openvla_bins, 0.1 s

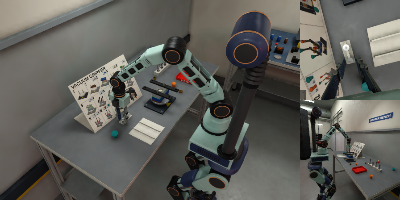R -162 106 1366, 0 75 66, 84 36 -41, 36. Base. Camera 1857, 0 -76 -65

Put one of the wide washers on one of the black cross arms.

128 128 128 127 127 127 67 128 128 128
